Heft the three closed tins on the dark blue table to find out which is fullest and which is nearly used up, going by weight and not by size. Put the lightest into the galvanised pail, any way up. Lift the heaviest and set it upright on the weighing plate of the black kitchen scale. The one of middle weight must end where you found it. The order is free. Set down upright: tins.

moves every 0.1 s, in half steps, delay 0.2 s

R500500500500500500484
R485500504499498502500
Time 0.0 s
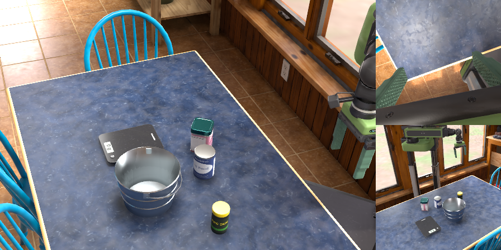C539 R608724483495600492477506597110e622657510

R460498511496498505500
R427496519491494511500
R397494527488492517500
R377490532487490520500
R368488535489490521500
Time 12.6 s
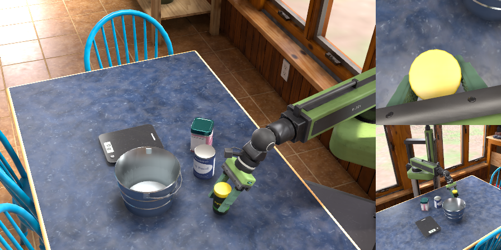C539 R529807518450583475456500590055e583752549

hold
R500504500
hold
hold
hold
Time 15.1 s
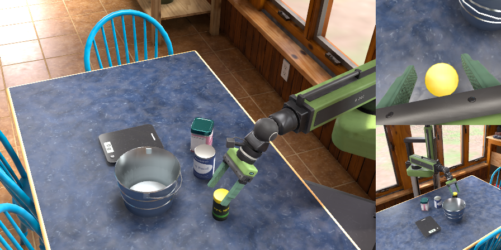C539 R529795518449582475456500590076e584741549

R500444500e494444498
R500456500e493452497
hold
hold
hold
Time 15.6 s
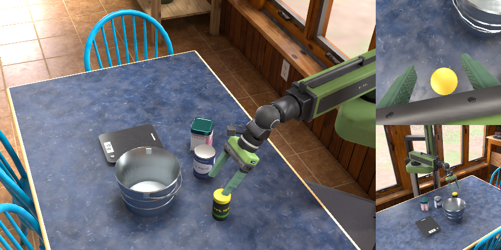C539 R529784518450583475456500590076e584729549

hold
R491502527501506498534
R481504555502514496500
R471508592502522494500
R465510618501528492500
R464510635501532492500
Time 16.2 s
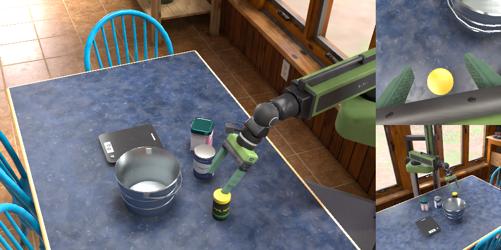C539 R528784521450583477459500591093e582728551

R463510641502534490500
R469510643504534491500
R471510644504534491500
R476512647504532491500
R479510645501532492500
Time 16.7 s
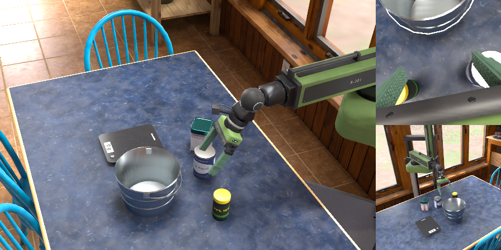C539 R521786548452587489480502598110e576727566

R483510645501532492500
R485508646501534492500
R491508647502534490500
R495508644502532490500
R497508623503528493500
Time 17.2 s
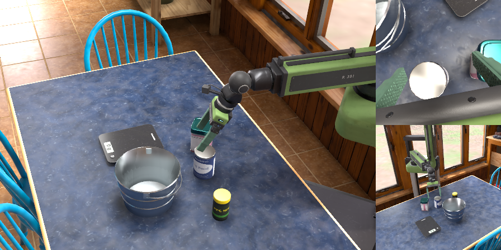C539 R516788579456590500504502600110e570728585

R498506595502522494500
R500504556502514496500
hold
R501498509
hold
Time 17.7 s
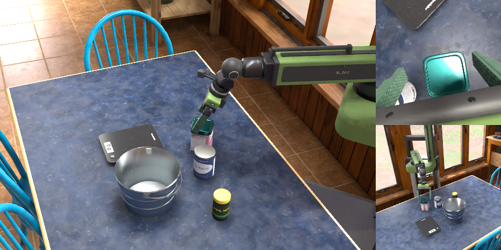C539 R515789603462592508522501597110e566728600

hold
R500500500
R500504500
R500516500e501518498
R500534500e501534498
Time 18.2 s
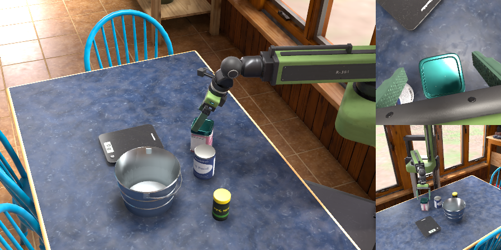C539 R515789604462592509523500597110e566727601

R500554500e496548498
R500566500e491556501
R500568500e493556501
R500566500e496556500
R500566500e498556499
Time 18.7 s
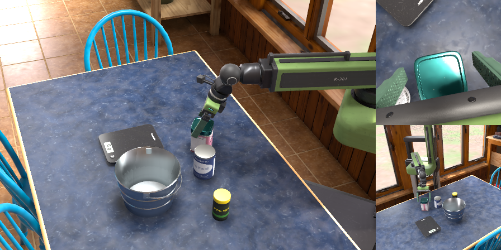C539 R516798604463593509523500597110e565734601

R500558500e503556499
R500544500e508548497
hold
hold
hold
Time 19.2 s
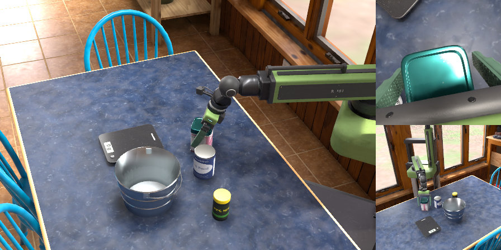C539 R516810604462592509523500597110e566748600

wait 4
R497500503500504500500
R495500502500506500460
R495500502500506500460
R497500501500502500460
R497500501502500501460
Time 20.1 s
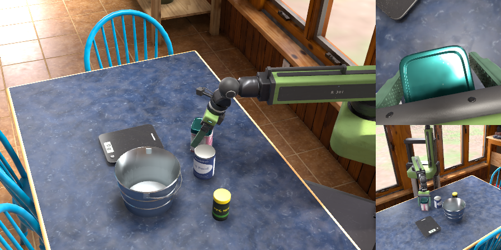C539 R515810604462592510525500597093e565748600

R500500500500500500490
R500500500500500500490
R500500500500500500490
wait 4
R500494500
R500482500e503482499
R500464500e502466501
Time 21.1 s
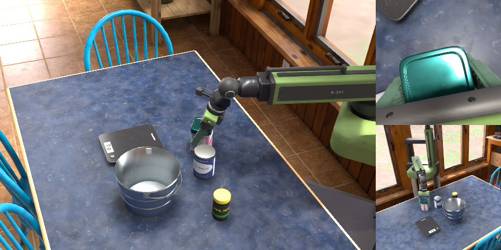C539 R515810604462592510526500597081e565748600

R500452500e502454501
R500452500e502454501
R500466500e502468501
Re502484501
hold
